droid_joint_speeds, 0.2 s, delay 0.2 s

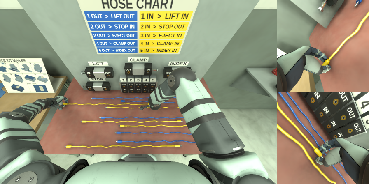R joints 102 -11 16 94 26 28 13, 516 -102 833, 1 -8 -100, 100 0 1, 20, tips 13 23 104, 20 56 105, 5 55 105, -8 33 56. L joints 77 58 36 43 -9 -18 -63, 518 594 833, 3 8 -100, -100 0 -3, 21, tips 12 -22 105, 20 -56 106, 5 -56 105, -8 -34 55. Torso joints 822. Base. Head 0 54. Camera 124 0 1545, 58 0 -81, 0 -100 0

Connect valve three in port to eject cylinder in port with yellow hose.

[-0.05, 0.06, 0.07, -0.04, 0.05, 0.02, -0.08, 0.75, 0.000, 0.000, 0.000, 0.000, 0.000, 0.000, 0.000, 0.000, 0.000, 0.000, 0.000, 0.000, -0.02, -0.01, 0.01, -0.03, -0.01, -0.01, 0.01, 0.75, 0.000, 0.000, 0.000, 0.000, 0.000, 0.000, 0.000, 0.000, 0.000, 0.000, 0.000, 0.000, 0.001, 0.000, 0.000, 0.00, 0.00, 0.00]
